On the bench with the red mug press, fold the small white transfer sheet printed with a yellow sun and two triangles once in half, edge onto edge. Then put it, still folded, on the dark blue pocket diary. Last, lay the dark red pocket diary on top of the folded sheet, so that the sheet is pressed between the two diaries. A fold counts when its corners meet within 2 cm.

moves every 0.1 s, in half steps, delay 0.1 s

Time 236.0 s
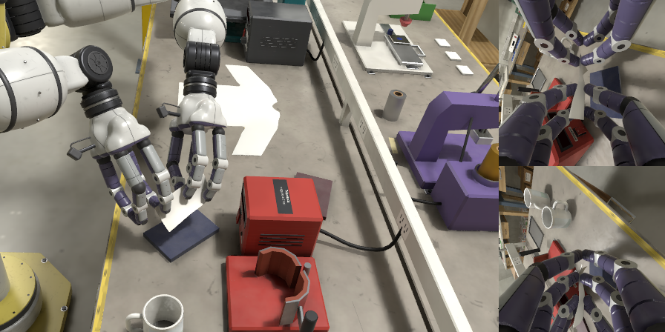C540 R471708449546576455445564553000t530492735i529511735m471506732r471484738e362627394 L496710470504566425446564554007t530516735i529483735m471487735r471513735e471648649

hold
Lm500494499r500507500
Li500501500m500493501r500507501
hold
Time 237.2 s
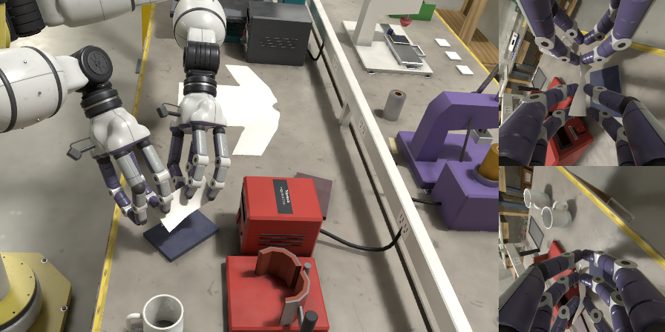C540 R471708449546577455445564553000t530492735i529511735m471506732r471484738e362627394 L497710471505567426446564554006t529515734i529484735m471477735r471523734e471647649

L505494514507492493500
L506492515507492493500
L506492515507492493500
L506492515510490493500
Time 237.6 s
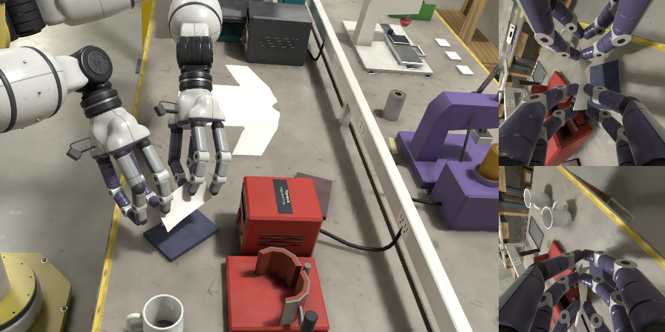C540 R471708449546577455445564553000t530492735i529511735m471506732r471484738e362627394 L498709474512570429446564554006t529515734i529484735m471477735r471523734e470644650

L505494514510490493500
L506492513509490491500
L505494514509490491500
L505492514509490491500e495470489
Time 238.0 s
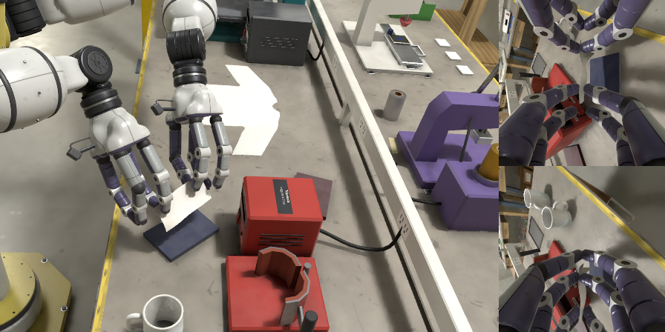C540 R471708449546577455445564553000t530492735i529511735m471506732r471484738e362627394 L500708478522573435446564554006t529515734i529484735m471477735r471523734e468639649

L504492512509490491500
L504492509508492494500
L503496508507494495500
hold
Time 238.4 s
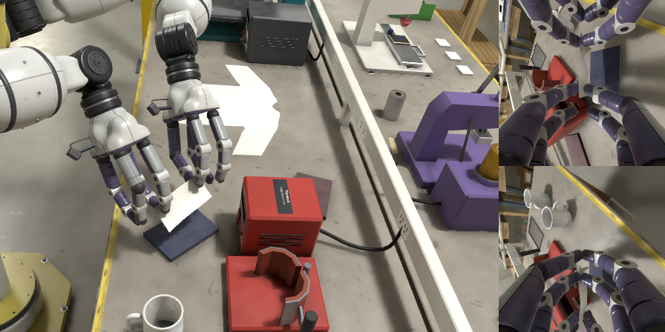C540 R471708449546577455445564553000t530492735i529511735m471506732r471484738e362628394 L501706480529575440446564554006t529515734i529484735m471477735r471523734e468635648

hold
hold
hold
hold
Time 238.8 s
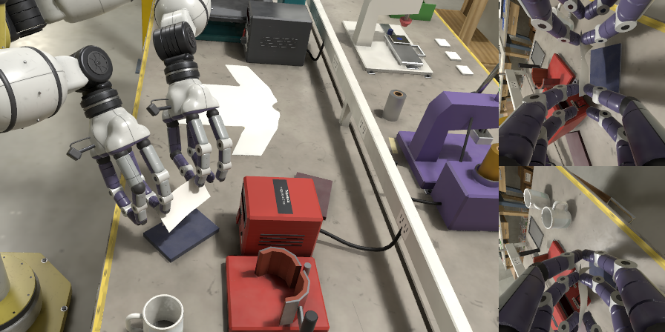C540 R471708449546577455445564553000t530492735i529511735m471506732r471484738e362628394 L501706480530575441446564554006t529515734i529484735m471477735r471523734e468634648

hold
hold
hold
hold
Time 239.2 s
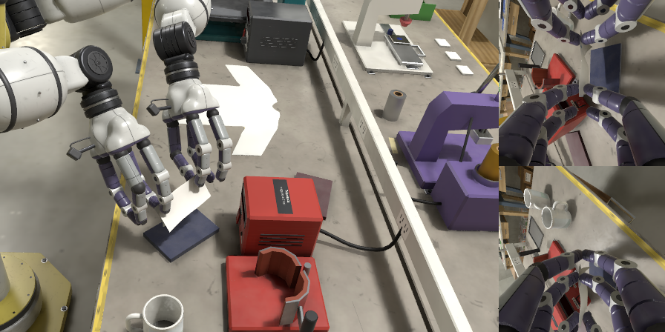C540 R471708449546577455445564553000t530492735i529511735m471506732r471484737e362628394 L501706480530575441446564554006t529515734i529484735m471477735r471523734e468634648

hold
hold
hold
hold
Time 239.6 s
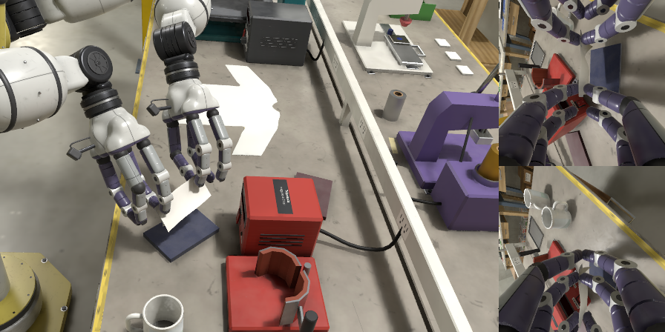C540 R471708449546577455445564553000t530492735i529511735m471506732r471484737e362628394 L501706480530575441446564554006t529515734i529484735m471477735r471523734e468634648

hold
hold
hold
hold
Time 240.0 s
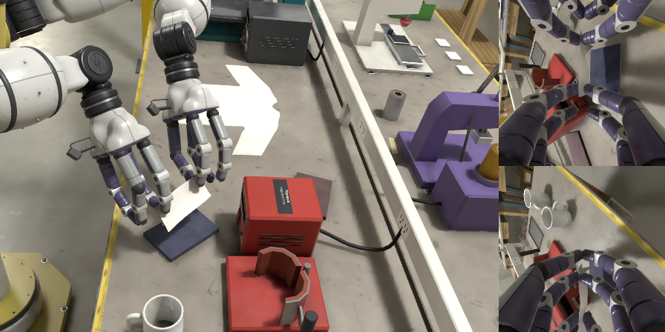C540 R471708449546577455445564553000t530492735i529511735m471506732r471484737e362628394 L501706480530575441446564554006t529515734i529484735m471477735r471523734e468634648

hold
hold
hold
hold
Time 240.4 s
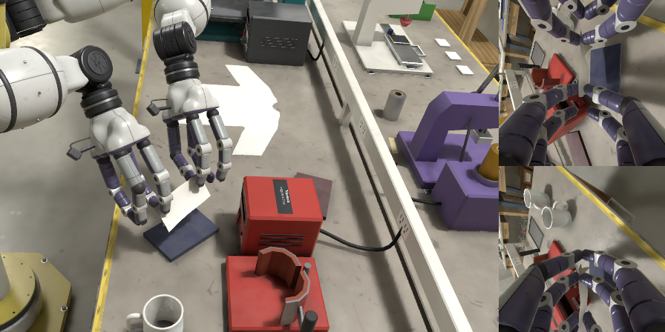C540 R471708449546577455445564553000t530492735i529511735m471506732r471484737e362628394 L501706480530575441446564554006t529515734i529484735m471477735r471523734e468634648

hold
hold
hold
hold
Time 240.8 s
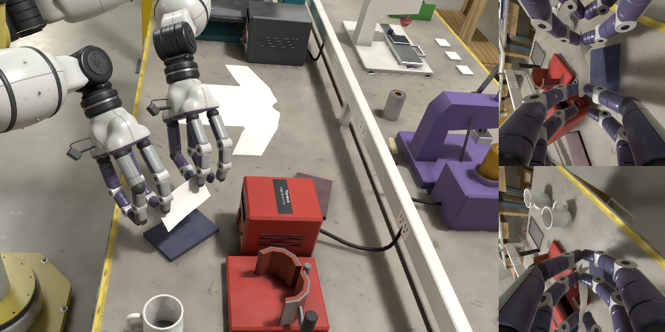C540 R471708449546577455445564553000t530492735i529511735m471506732r471484737e362628394 L501706480530575441446564554006t529515734i529484735m471477735r471523734e468634648

hold
hold
hold
hold
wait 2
